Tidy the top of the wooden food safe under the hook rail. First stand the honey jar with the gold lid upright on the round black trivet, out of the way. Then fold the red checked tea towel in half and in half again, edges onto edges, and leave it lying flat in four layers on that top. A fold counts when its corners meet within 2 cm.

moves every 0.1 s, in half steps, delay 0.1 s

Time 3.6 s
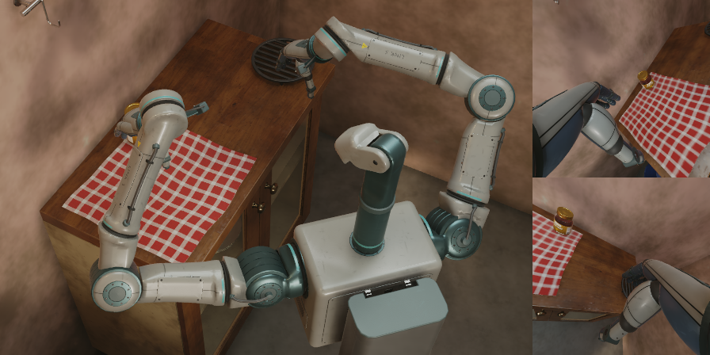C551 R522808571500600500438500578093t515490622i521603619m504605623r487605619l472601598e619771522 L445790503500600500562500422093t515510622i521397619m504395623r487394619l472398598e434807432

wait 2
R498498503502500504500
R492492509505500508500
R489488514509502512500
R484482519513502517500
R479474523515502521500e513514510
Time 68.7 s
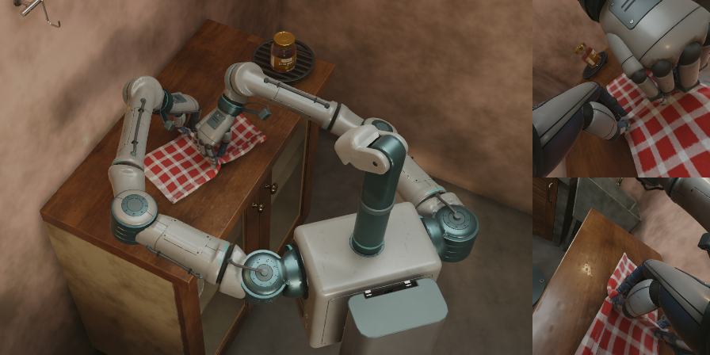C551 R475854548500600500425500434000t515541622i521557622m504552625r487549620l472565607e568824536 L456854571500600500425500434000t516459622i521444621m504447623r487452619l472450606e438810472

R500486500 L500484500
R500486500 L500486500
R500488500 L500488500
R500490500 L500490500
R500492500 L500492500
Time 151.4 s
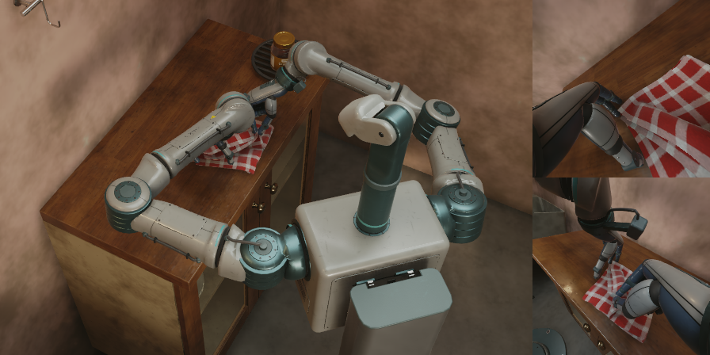C551 R500843562494590457401500512000t516542622i517555621m507533570r492529564l483531556e604816545 L469855549512599497596487474082t513513621i521405621m504427623r486382614l469392595e437800473

L500514500
L500508500500500500500
L500504500r500499499
Lr500498499
Lr500498499
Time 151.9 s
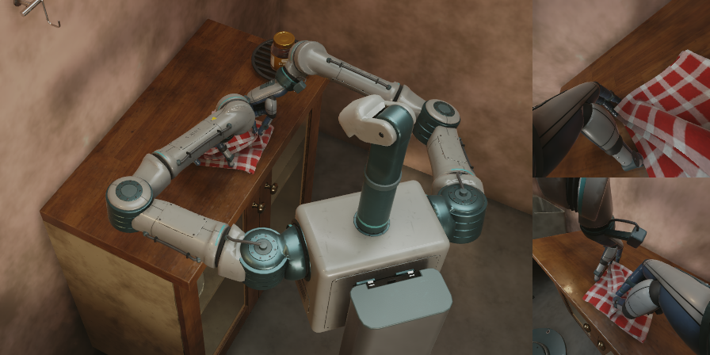C551 R501843562494590457401500512000t516542622i517555621m507533570r492529564l483531556e604816545 L469857550512599497596487474081t513513621i521405621m504428623r486382614l469392595e437801473

hold
Lr500499499
hold
L500506500
hold
Lm500499500
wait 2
Lm500495500
hold
Lm500494500
L500506500m500493501
Lm500493501
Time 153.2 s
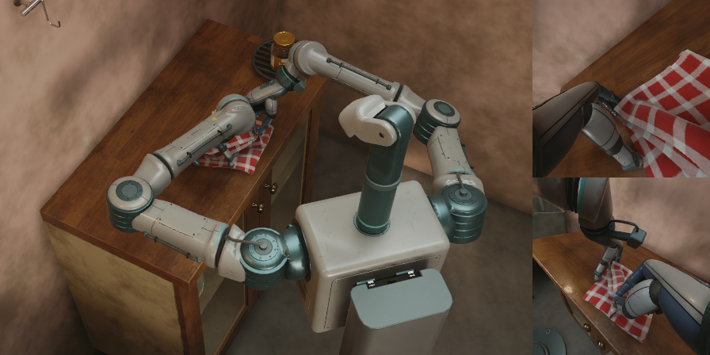C551 R501843562494590457401499512000t516542622i517555621m507533570r492529564l483531556e604816545 L469858550512599497596488474083t513513621i521404621m504425622r486380613l469392595e437801473

Lm500493501
hold
hold
hold
hold
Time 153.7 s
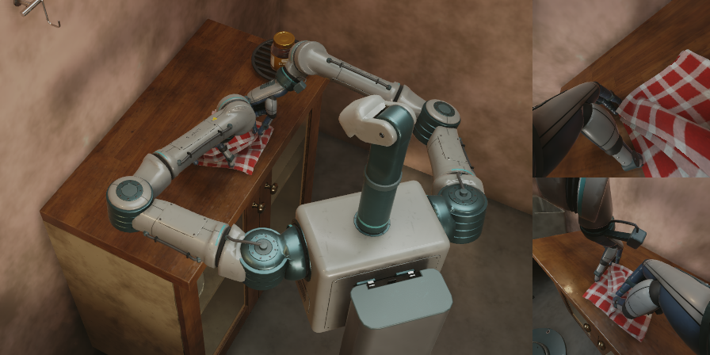C551 R501843562494590457401499512000t516542622i517555621m507533570r492529564l483531556e604816545 L470858550512599497596488474085t513513621i521404621m504422622r486380613l469392595e437801473

hold
hold
hold
hold
hold
hold
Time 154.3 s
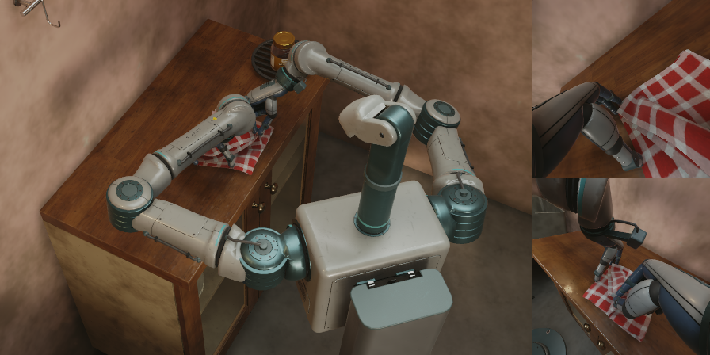C551 R501843562494590457401499512000t516542622i517555621m507533570r492529564l483531556e604816545 L470858550512599497596488474085t513513621i521404621m504422622r486380613l469392595e437801473

hold
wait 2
L500506500494502499500
L500506500490502501500e504506512
L499506502490500501500
L499506502490500501500
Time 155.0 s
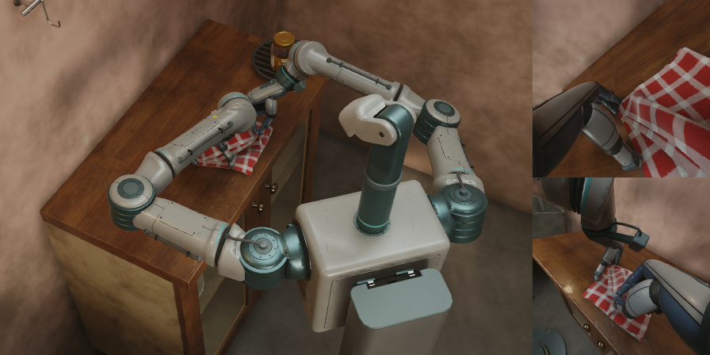C551 R501843562494590457401499512000t516542622i517555621m507533570r492529564l483531556e604816545 L470858550511599493596488474086t513513621i521404621m504420623r486380613l469392595e438801475

hold
hold
hold
Lm500497500
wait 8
L501500498501500498500
L499494497502500497500
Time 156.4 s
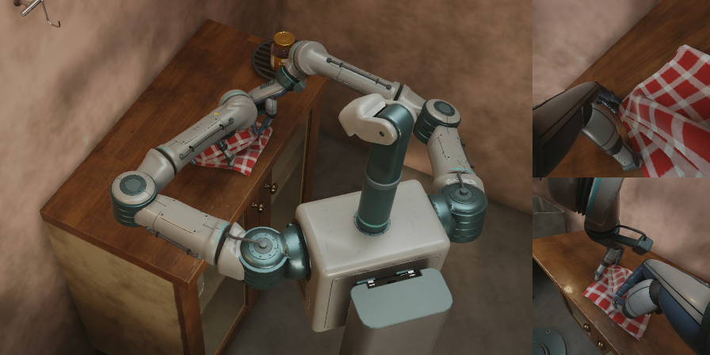C551 R501843562494590457401499512000t516542622i517555621m507533570r492529564l483531556e604816545 L469858550510599490596488474086t513513621i521404621m504418622r486380613l469392595e439801477

L498488496505500496500
L498484496509500496500
L499484497508498498500
L499486497505498499500
hold
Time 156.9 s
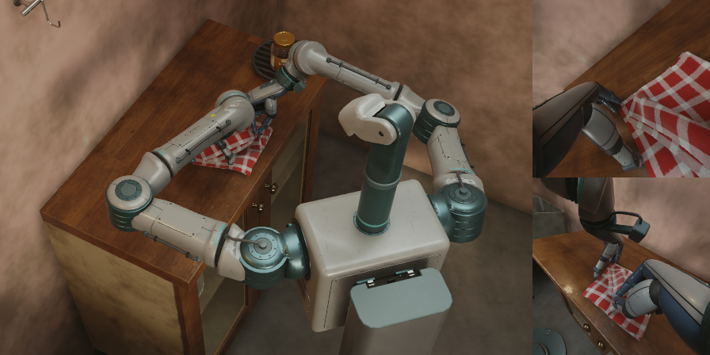C551 R500843562494590457401500512000t516542622i517555621m507533570r492529564l483531556e604816545 L469855549512599495596487474087t513513621i521404621m504417623r486380613l469392595e437800473

hold
hold
L494492494503506502500t502497501i500492497m500481500r501514507l503506504
L487482487506510506500
L483478483508512507500m500483500
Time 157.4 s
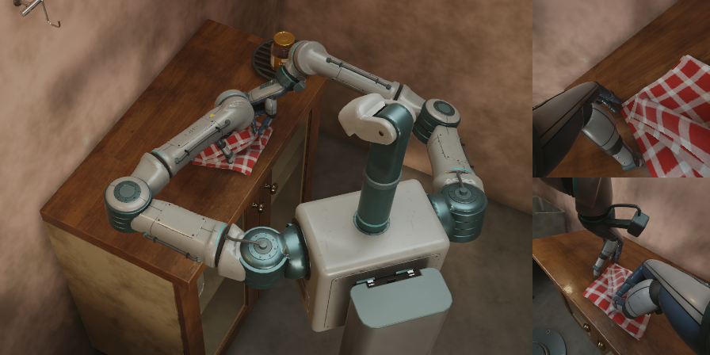C551 R500843563494590457401500512000t516542622i517555621m507533570r492529564l483531556e604816545 L469853549512599497595488472090t514512621i521403621m504412623r487383614l470394595e436800471

L483478483508514507500
L480482486508514507500
L480484490509516508500
L480488490509518508500
L482490491508518507500
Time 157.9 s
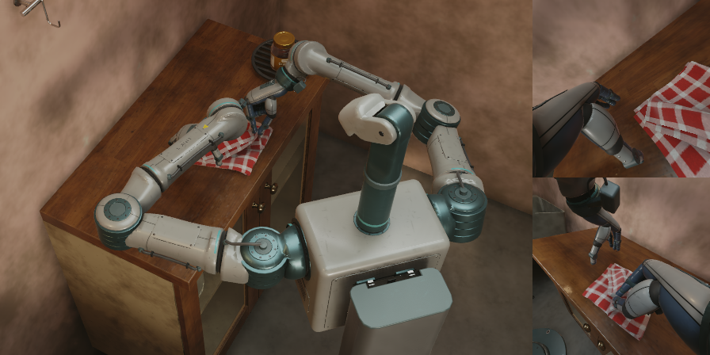C551 R500843562494590457401500512000t516542622i517555621m507533570r492529564l483531556e604816545 L463847545505600504591497459093t515510622i521396619m504395623r487394620l472398598e433800461

L481490493508520507500
L481490493509522508500
L479490492509524508500
L481492493509524508500
L481492493511524509500
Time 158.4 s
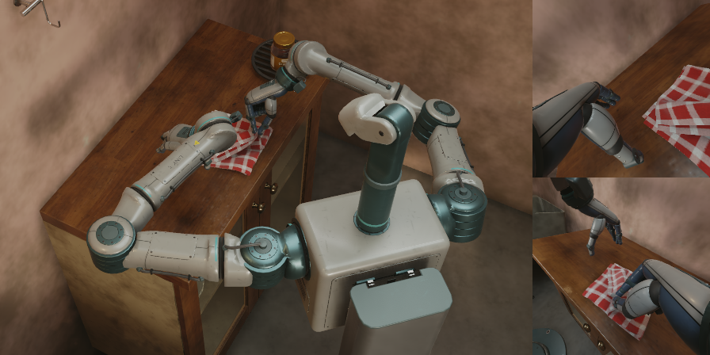C551 R500843562494590457401500512000t516542622i517555621m507533570r492529564l483531556e604816545 L458845543499599511581507442093t515510622i521396619m504395623r487394620l472399598e431802449

L481492493511524509500
L482492491511524509500
L484494492511526509500
L481496493511526509500
L481496493511526509500
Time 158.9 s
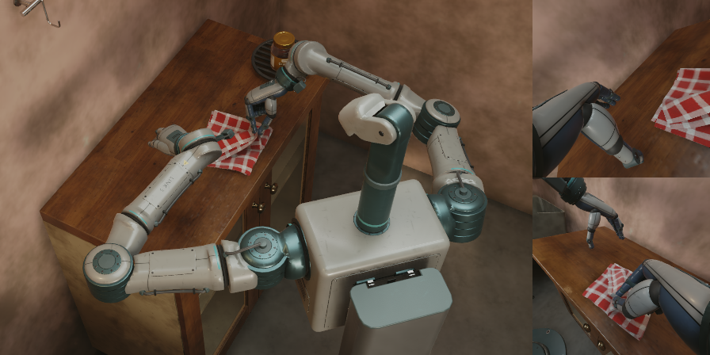C551 R500843562494590457401500512000t516542622i517555621m507533570r492529564l483531556e604816545 L452842542494597522564520426093t515510622i521396619m504395623r487394620l472399598e432804434

L481496493511526509500
L484498492511528509500
L484500492511528509500
L481500493512526507500
L479500492516526505500e521496454
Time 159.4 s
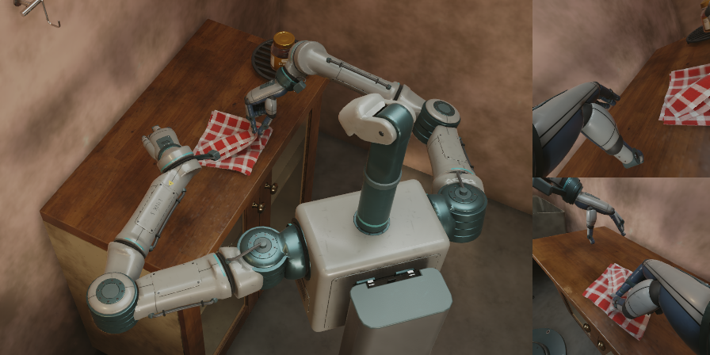C551 R500843562494590457401500512000t516542622i517555621m507533570r492529564l483531556e604816545 L448842540493594533541533415093t515510622i521396619m504395623r487394620l472399598e436805419

L477502491517526503500
L478502489516526500500
L480502490516526500500
L482502491516524500500
L484500492514524499500
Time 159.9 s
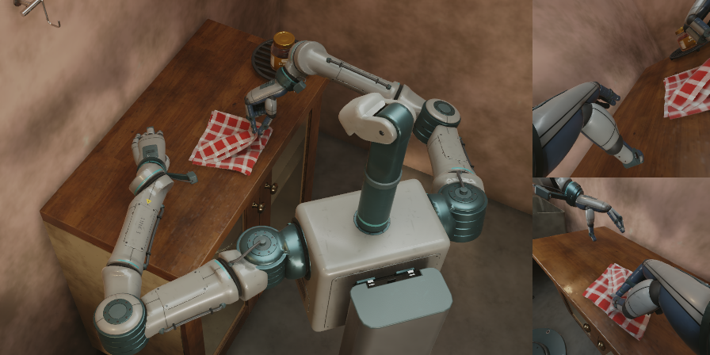C551 R500843562494590457401500512000t516542622i517555621m507533570r492529564l483531556e604816545 L442842538500588547518546413093t515510622i521396619m504395623r487394620l472399598e441804408

L484500495512520500500
L485500498511514502500
L486500496509510501500
L487500495509512501500
L487502495511516502500
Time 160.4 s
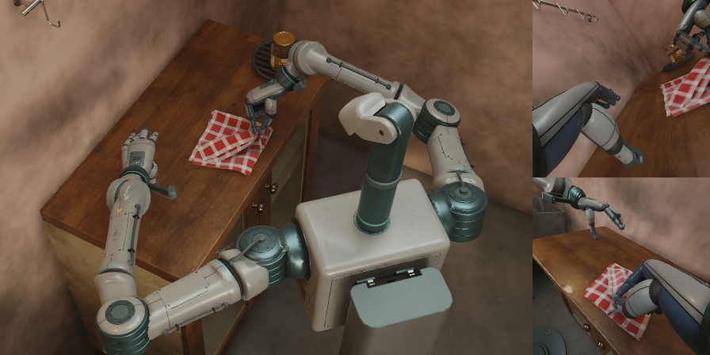C551 R500843562494590457401500512000t516542622i517555621m507533570r492529564l483531556e604816545 L438842537508583556504556417093t515510622i521396619m504395623r487394620l472399598e443803406

L485504493513522501500
L485504493515524502500
L484504495515522502500
L484504495513520501500
L485502493513520498500
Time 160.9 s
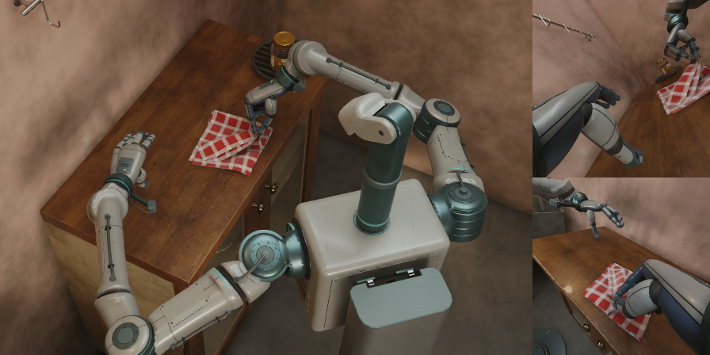C551 R500843562494590457401500512000t516542622i517555621m507533570r492529564l483531556e604816545 L434842536518575563489565425093t515510622i521396619m504395623r487394620l472399598e445820406

L487502495512520500500e494518517
L486504496512518500500
L488504497510516499500
L489504496509514501500
L489504496509514501500
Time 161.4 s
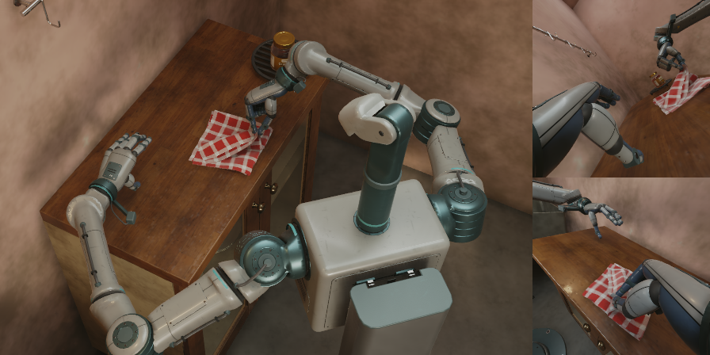C551 R500843562494590457401500512000t516542622i517555621m507533570r492529564l483531556e604816545 L431843535530568567476573436093t515510622i521396619m504395623r487394620l472399598e444826411

L490504497507512500500
L494502499504508500500
hold
L500500500
hold
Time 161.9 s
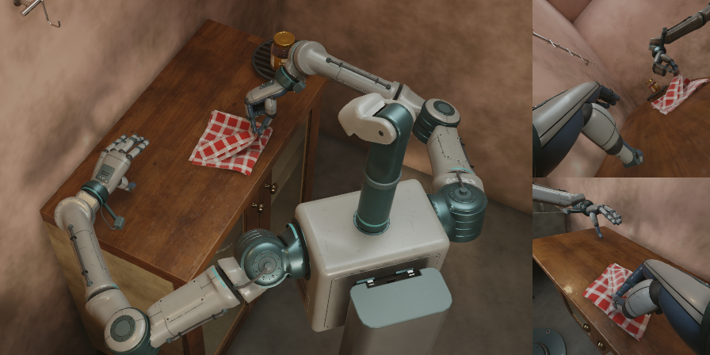C551 R500843562494590457401500512000t516542622i517555621m507533570r492529564l483531556e604816545 L429843534535564568471577443093t515510622i521396619m504395623r487394620l472399598e442827414

hold
R499502497503500499500
R500502493505498499500
R499504490505498499500
R498504487507496500500
R499504486507496500500
